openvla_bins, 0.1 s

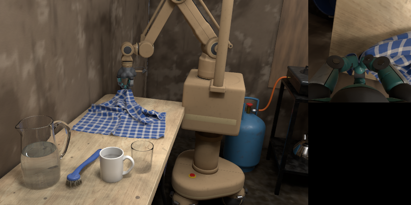R -157 -91 1674, -4 94 35, -37 31 -88, 2, tips 0 -13 115, 9 5 113, -9 5 113. Camera 592, 4 -94 -35

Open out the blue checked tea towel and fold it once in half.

129 128 129 128 128 128 0 128 128 128 128 128 128 128 128 128
